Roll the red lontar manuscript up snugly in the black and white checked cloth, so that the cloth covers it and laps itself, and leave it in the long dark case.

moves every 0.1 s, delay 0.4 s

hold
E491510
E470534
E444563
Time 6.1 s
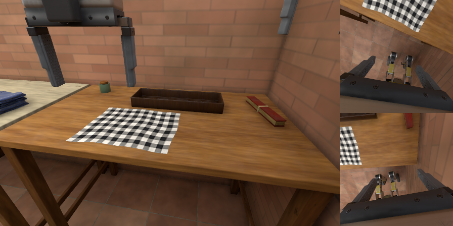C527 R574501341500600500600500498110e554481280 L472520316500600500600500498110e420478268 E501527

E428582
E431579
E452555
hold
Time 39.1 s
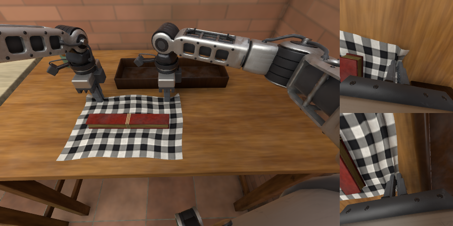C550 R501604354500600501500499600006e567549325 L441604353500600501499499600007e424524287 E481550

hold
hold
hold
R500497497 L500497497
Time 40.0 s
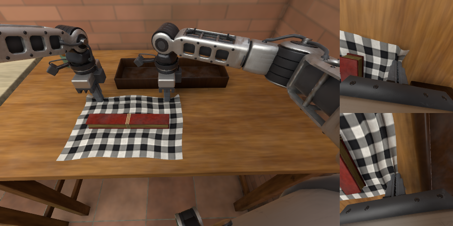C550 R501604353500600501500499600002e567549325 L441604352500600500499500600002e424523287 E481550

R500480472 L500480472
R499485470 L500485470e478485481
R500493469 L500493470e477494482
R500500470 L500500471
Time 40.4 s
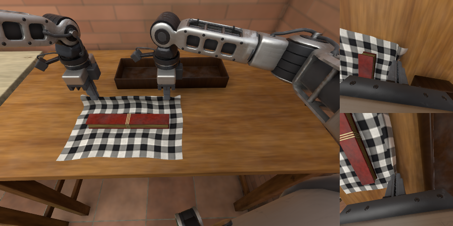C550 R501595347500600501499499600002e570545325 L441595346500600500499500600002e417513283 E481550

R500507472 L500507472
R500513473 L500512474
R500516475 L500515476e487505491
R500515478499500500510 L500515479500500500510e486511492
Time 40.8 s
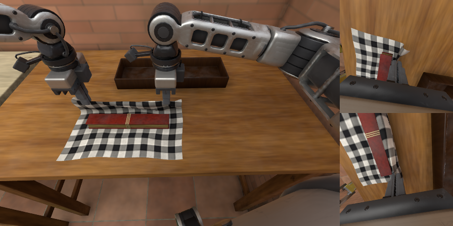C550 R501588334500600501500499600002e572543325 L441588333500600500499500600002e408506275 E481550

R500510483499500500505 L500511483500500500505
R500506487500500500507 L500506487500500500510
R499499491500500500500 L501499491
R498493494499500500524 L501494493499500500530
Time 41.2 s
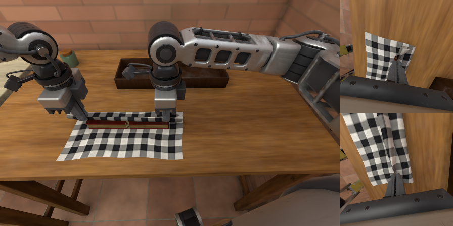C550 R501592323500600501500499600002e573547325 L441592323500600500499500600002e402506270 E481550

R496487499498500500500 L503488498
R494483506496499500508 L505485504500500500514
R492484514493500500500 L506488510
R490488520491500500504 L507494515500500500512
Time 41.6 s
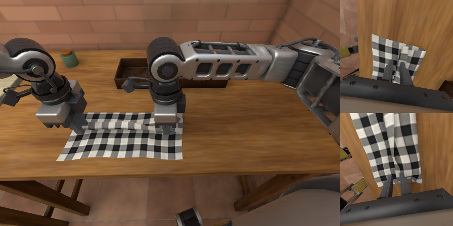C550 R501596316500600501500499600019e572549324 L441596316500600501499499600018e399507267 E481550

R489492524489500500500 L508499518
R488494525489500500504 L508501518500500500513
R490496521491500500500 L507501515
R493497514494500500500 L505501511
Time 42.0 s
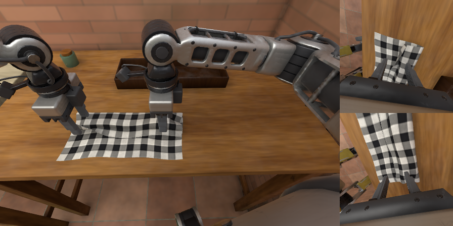C550 R498589318500600494500506600043e570546325 L443590317500600500499500600049e400505267 E481550

R497498507497500500500 L502501506
hold
L500500500
hold
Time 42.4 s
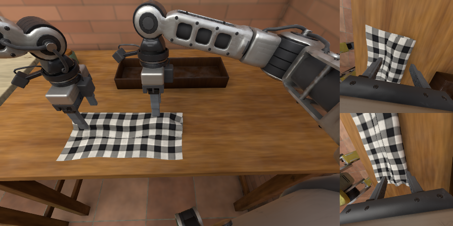C550 R494586328500598479499521598051e563545326 L446590324500600500499500600074e405507272 E481550

L500500500
L500503500
L500507500
L500514500
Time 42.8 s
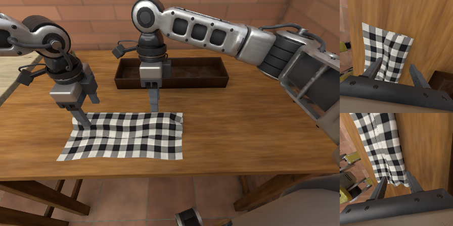C550 R493585330500597476499524597051e562545327 L447590326500600500499500600074e406507273 E481550

L500519500
L500520500
L500517500
L500510500
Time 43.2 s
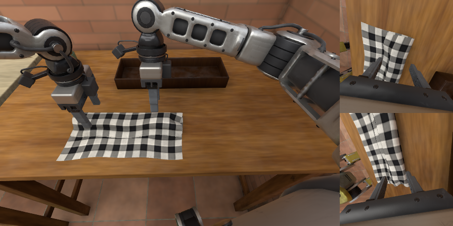C550 R493585330500597476499524597051e562545327 L447592326500600500499500600074e406508273 E481550

L500504500500500500460
L500500500500500500460
L500500500500500500460
L500500500500500500490
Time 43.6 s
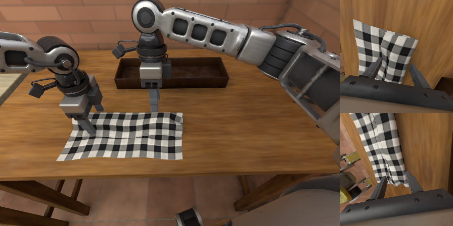C550 R493586330500597476499524597051e562545327 L447600326500600500499500600074e406512275 E481550

L500500500500500500490
R500500500498500500500e500495501 L499499500503500500490
R500500500496500500500e501494501 L499499499507500500500
R500499499492500500500e499494501 L499498498512500500500
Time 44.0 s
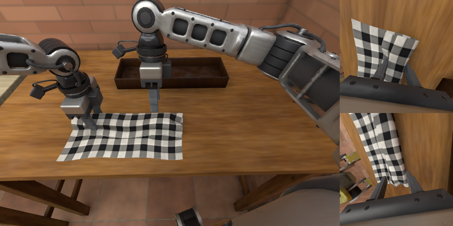C550 R493586330500597476499524597051e562545327 L447600326500600500499500600044e406513275 E481550

R500499498489500500500 L500497497517500500500e485494485
R499500497487500500500 L500496496521500500500e481499482
R499502497486500500500 L500496495523500500500e477508480
R500505498487500500500e494501500 L500496496523500500500e479513482
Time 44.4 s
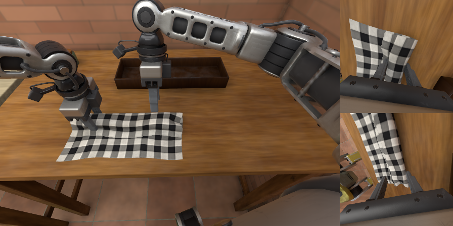C550 R493586330500596472499528596051e562544327 L447600325500600507499493600044e405512274 E481550

R501508498488500500500e495497501 L500497496523500500500
R500510499489500500500 L500497496523500500500
R500513498489500500500 L501497496522500500500e483529485
R500515493489500500500 L501497498516500500500e486528487
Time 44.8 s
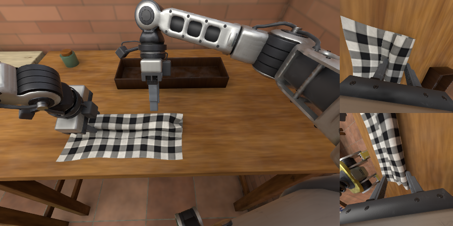C550 R493586329500590456499544590051e559544327 L447599324499594534499466594044e397511267 E481550

R500515489489500500500 L500497499510500500500
R500514488490500500500 L500498500505500500500
R500513488491500500500
R500507492
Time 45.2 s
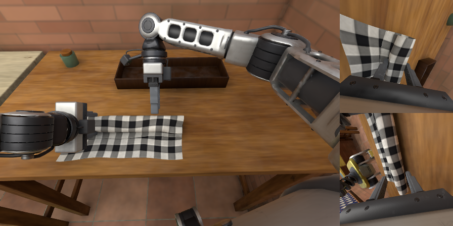C550 R493590328501581441500559581051e557546327 L447598322499578563499437578044e390520260 E481550

R500502497499500500460 L500500500
R500500500500500500460
R500500501500500500460
R500500500500500500490
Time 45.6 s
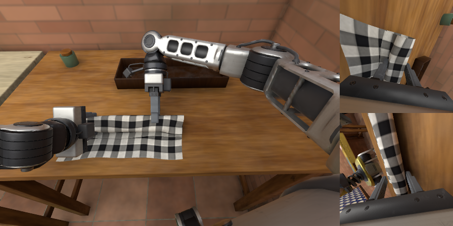C550 R493597323501570428500572570051e554552325 L447597321499572569499431572044e388525258 E481550

R500500500500500500490
R500500500500500500490
hold
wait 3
L500500500500500500510
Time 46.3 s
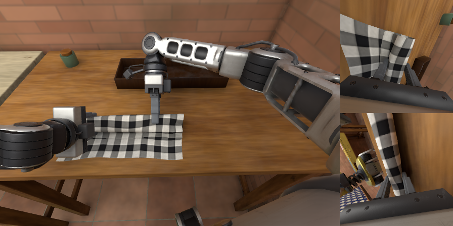C550 R493597323501569428500572569031e554552325 L447597321499572570500430572044e388525258 E481550

L500500500500500500508
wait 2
L500498499499500500500
L500496496497500500500
R500499499502500501500 L500491493492500500500
R500500499505500501500 L500486490487500500500
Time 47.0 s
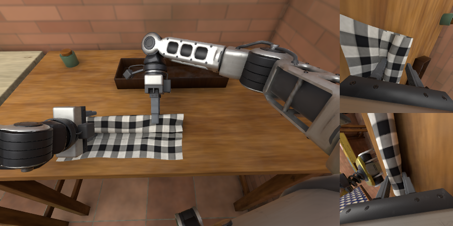C550 R493597323501570428500572570031e554552325 L447597321499572570500430572052e388525258 E481550

R500500497510500500500 L500483489483500500503
R500500495517500500500 L500483491479500500500
R500500495523500500500 L500483495477500500503
R500500495526500500500 L500485497476500500500
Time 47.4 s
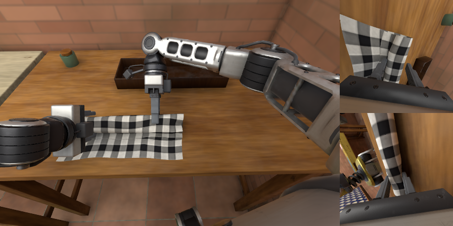C550 R493597322501570429500571570031e555552325 L447595320499576565500435576052e388522257 E481550

R500501494526500500500e514486502 L500489499476499500500
R500502494526500500500 L501492501476500500500
R500502494526500500500 L501496502476500499500
R500502494526500500500 L501499503476500499500
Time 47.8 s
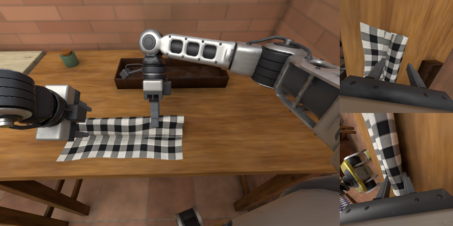C550 R493597321500585448499552585031e561549326 L447588316499591541500459591058e391509258 E481550

R501501495526501500500 L500501504477500500500
R501499495526501500500 L500502504477500500500
R500499495527500500500 L500505503477500500500
R499499494527500500500 L500508502478500500500
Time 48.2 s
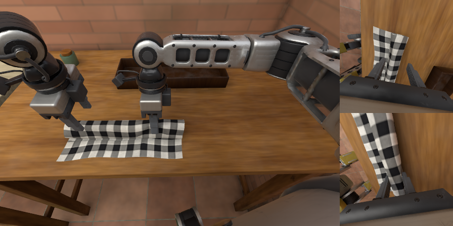C550 R493597318500599485499515599031e565544327 L447584317500600507499493600058e398507265 E481550

R500499494526500500500 L500511500479500500500
R500500494526500500500e463491500 L500514497479500500500
R500500495524500500500e459483499 L499516494480500501500
R499500495521500500500e459487496 L499517492482500501500
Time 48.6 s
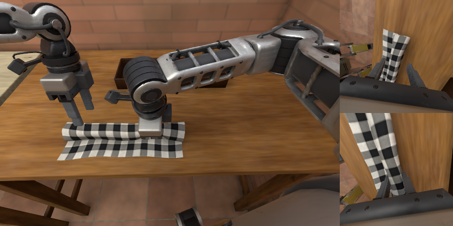C550 R493597316500597525499475597031e561542328 L447585318500596472499528596058e408513276 E481550

R500499497514501500500e469490495 L500516489484500500500
R500499498507501500500e483491498 L500515487488500500500
L500511490492500500500
L500505495
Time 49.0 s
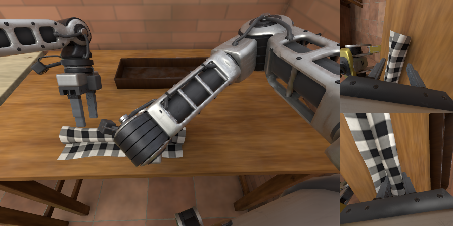C550 R493597313499583556499444583031e546538328 L447589317501584446500554584058e419524285 E481550

L500501499500500500460
L500500500501500500460
L500500501500500500460
L500499500500500500490
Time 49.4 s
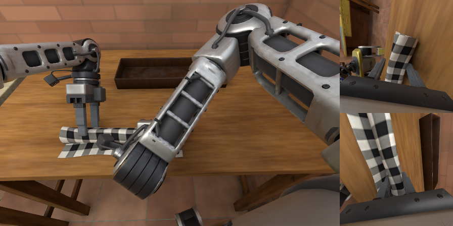C550 R493597312500571570500430571031e537535326 L447596312501570428500572570058e425532288 E481550

L500500500500500500490
L500500500500500500490
hold
hold
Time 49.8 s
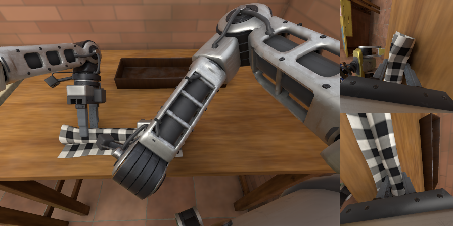C550 R493596312500572570500430572031e537535326 L447597312501570428500572570044e425533288 E481550

R500500500500500500500
hold
hold
R500500500500500500510
R500500500500500500509
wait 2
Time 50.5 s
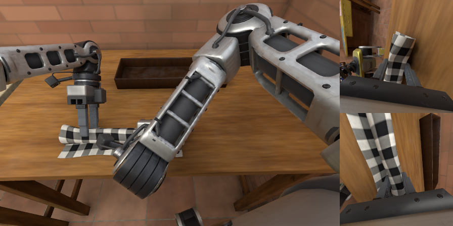C550 R493597312500572570500430572031e537535326 L447597312501570428499572570044e425533288 E481550

R500498499499500500500e499494500
R500496497497500500500e500489501
R500492493493500500500e503483502 L500500500501500500500
R500488489488500500500 L500500499502500500500
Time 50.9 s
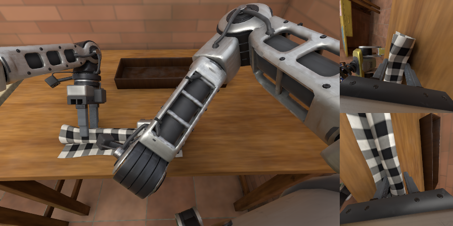C550 R493597312499572570500430572040e537535326 L447597312501570428499572570044e425533288 E481550

R500486489485500500504 L500500498507500500500
R501488492483500500500e521480503 L500501496515500500500
R500490495482500500509e523484502 L500501495520500500500
R500493497482500500500e526495502 L500502495523500500500
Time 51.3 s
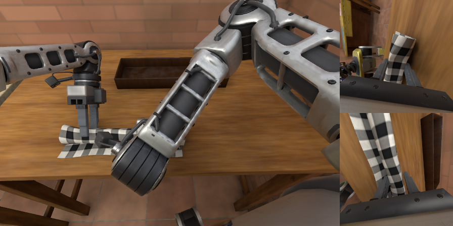C550 R493595310499575566500434575040e538530326 L447597312501570428499572570044e425533287 E481550

R500497499482500500507 L500503495524500500500
R500501501482500500500 L500502495525500500500e471477476
R500506502481500500503 L500503495524500500500e475479476
R500510503480500500500 L500504496524500500500
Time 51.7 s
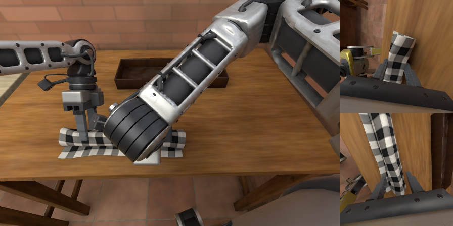C550 R493590307500589546500454589053e546524328 L447598311500583444499556583044e415525283 E481550

R500515503483500500503 L500503496520500499500
R500519502489500500500 L500501497514500499500
R500521502494500500500 L501501498507500500500
R500521501
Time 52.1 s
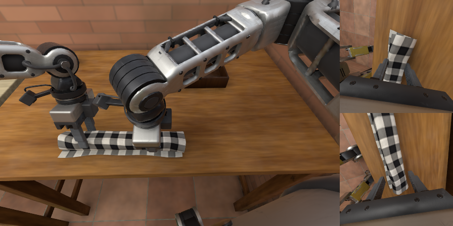C550 R493590307500598519500481598063e557526329 L447599309499597477499523597045e402516273 E481550

R500516500 L500500500500500500500
R500507500500500500500
R500502500500500500460
R500500500500500500460
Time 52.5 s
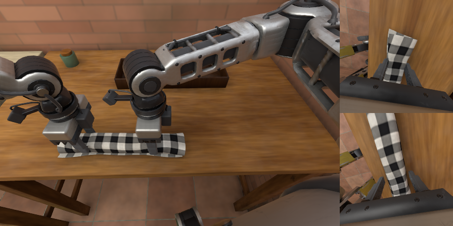C550 R493597308500600501499499600066e562533328 L447600307500600500499500600044e397513267 E481550

R500500500500500500460
R500499500500500500490
R500499500500500500490
R500500500500500500490
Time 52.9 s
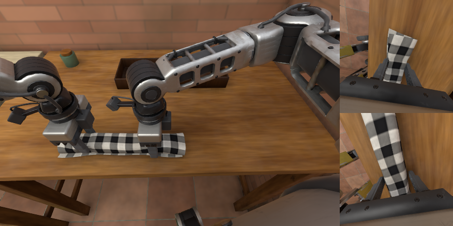C550 R493601308500600500500500600062e561535328 L447600307500600500499500600044e397513266 E481550

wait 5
R500495502 L500495501
R501488504 L500489503
R502480509501499500500 L502480508501499500500
R504474515502499500500 L504474512
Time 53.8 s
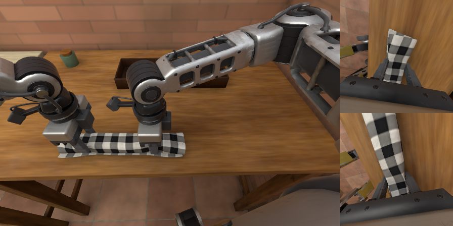C550 R493602308500600500499500600045e561535328 L447600307500600500499500600044e397513266 E481550

R507472523503498500500 L507472519502498501500
R511473531503497500500 L511473525503497501500
R515476538504495500500 L515476530504495500500e519488513
R517478544506494500500 L518479533505494500500
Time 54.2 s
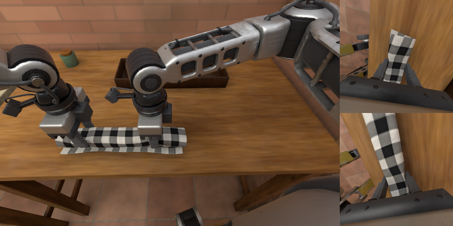C550 R494595310500600501499499600045e563533328 L448594310500600501498499600044e397511266 E481550

R519480546506494501500e521488494 L519481535506494501500
R519481546506494501500e519490494 L520481535506494501500
R518482544507494501500e517492494 L519482534506494501500
R516483540506495500500e514495495 L517484530505495500500
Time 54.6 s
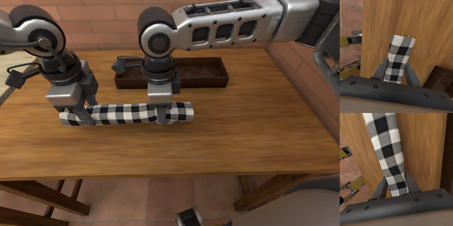C550 R499584325499600506492494600045e570527327 L453583321500600506492494600044e402506269 E481550

R511487529504496500500e507495497 L512488522504496500500
R507492518503498500500 L507492514
R503496509 L503496506501499500500
hold
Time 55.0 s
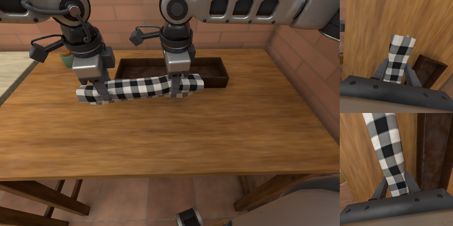C550 R505577342497599513484487598045e578523325 L460576334497599513484487598044e413503277 E481550

R500500500501500500500
hold
L500500500
hold
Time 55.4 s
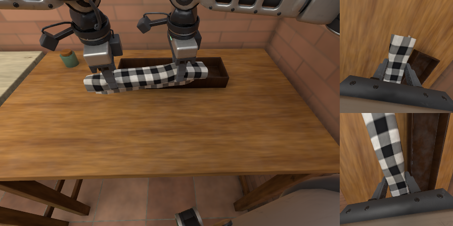C550 R509573351497599517481483597045e581521324 L464572341497598517480483596044e418503279 E481550

hold
hold
hold
hold
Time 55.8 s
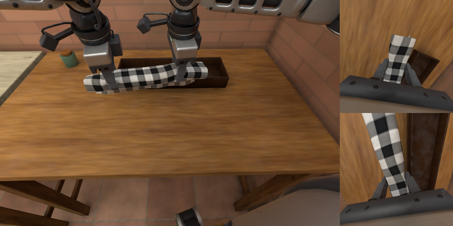C550 R509574351497598517481482596045e581521324 L464572341497598517480482596044e418503279 E481550

B501500499
B502500496
B504500494
B506500491
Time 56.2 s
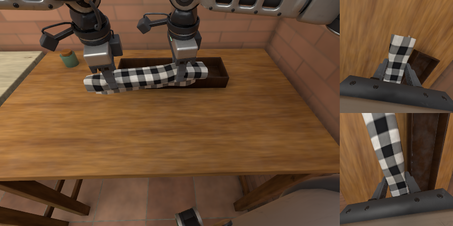C550 R509574351497598517481482597045e581521324 L464572341497598517480482596044e418503279 E481550

B507500489
B508500487
B509500486
B510500485
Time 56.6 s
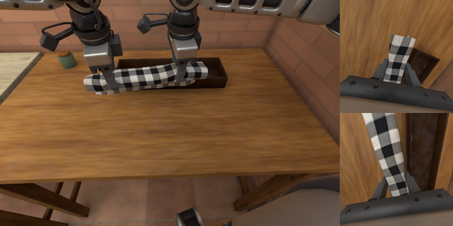C550 R509574351497598517481482597045e581521324 L464572341497598517480482596044e418503279 E481550

B510500485
B510500484
B510500484
B509499485
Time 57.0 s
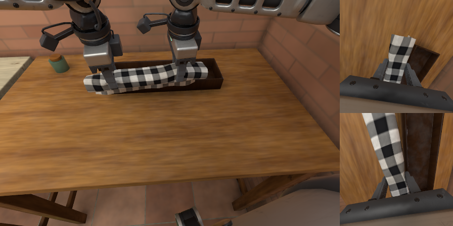C550 R509574351497598517481482597045e580521324 L464572341497598517480482596044e418503278 E481550

B509499486
B508500487
B507500489
R500499500 B505500492
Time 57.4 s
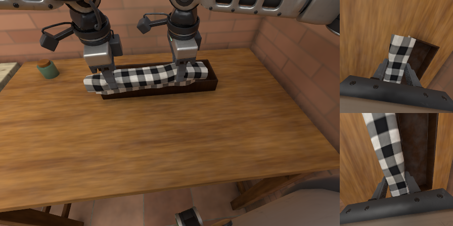C550 R509574351497598517481482597045e580521324 L464572341497598517480482596044e418503278 E481550

B504500494
B502500496
B501500498
B503500496
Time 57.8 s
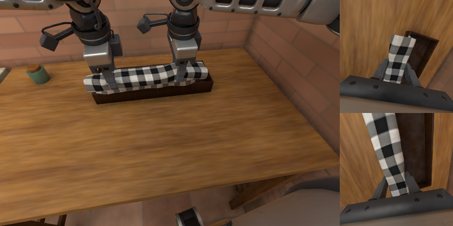C550 R509574351497598517481482597045e581521324 L464572341497598517480483596044e418503279 E481550

B505500492
B507500489
B507500490
B505500493
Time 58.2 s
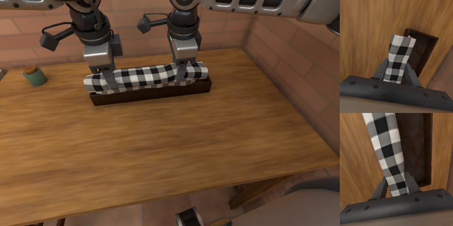C550 R509573351497598517481482596045e581521324 L464572341497598517480482596044e418503279 E481550

hold
hold
hold
hold
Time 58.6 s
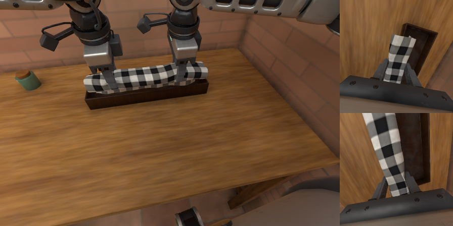C550 R509574351497598517480482596045e581521324 L464572341497598517480483596044e418503279 E481550

hold
L500500500500500500500
hold
hold
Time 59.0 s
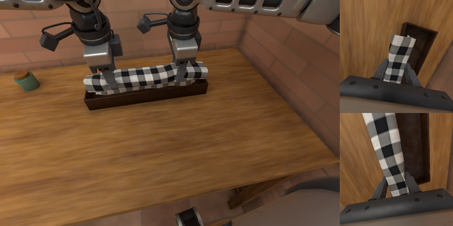C550 R509573351497598517480482596045e581521324 L464572341497598517480482596044e418503279 E481550

hold
R499504502499500500500 L499503502498500500500
R499509505497500500500 L498509505496500499500
R498516511494500499500 L497516510494500499500
R496521517493499498500 L496520516493500499500
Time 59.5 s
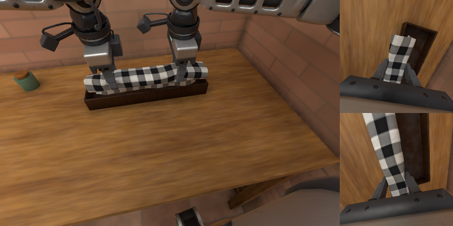C550 R509574351497598517481482596045e581521324 L464572341497598518480482596044e418503279 E481550

R495521523495499499500 L494520523494500500500
R495518527498500500500 L494518527497500500500
R495516527 L494516527
R495515525 L494515525
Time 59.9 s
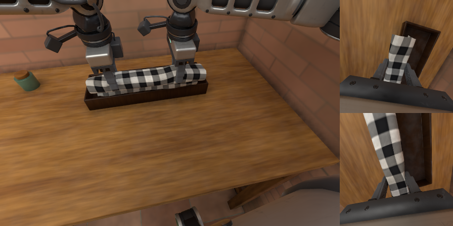C550 R508577353497599512480487597045e579523325 L463576344498599513480487597044e420506282 E481550

R496516521 L495516520
R497517516 L496518516
R498519512 L497519512
R498519511 L497519511
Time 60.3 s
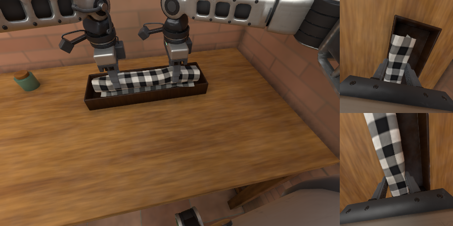C550 R506586364498600507480493598045e571528327 L461584354499600507479493598044e429516288 E481550

R498517509 L498517509
R499514507e491503502 L498514507
R500508504 L499508503
R500501502500500500500 L499502501
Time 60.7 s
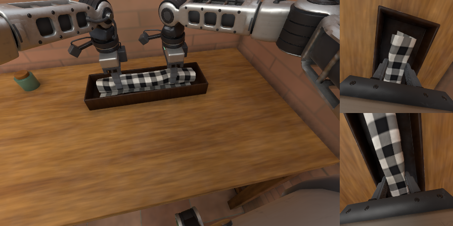C550 R504593371498600507480493598045e566532328 L459592362499600507479493598044e436525291 E481550

hold
hold
hold
R500501500500500500512 L500501500500500500512
